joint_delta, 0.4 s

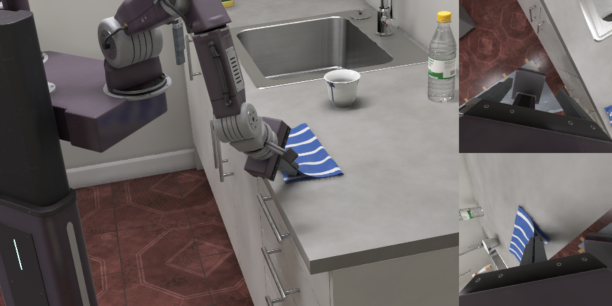R joints 110 52 110 55 54 -68, 123 -520 27, 71 2 -71, -71 -1 -71, 2. L joints -36 24 109 0 47 36, 342 -24 128, 0 0 -100, 0 -100 0, 110. Torso joints 733. Camera -1067 -1239 787, 72 53 -46, 55 -83 -9

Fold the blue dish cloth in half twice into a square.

R501504502503499493515
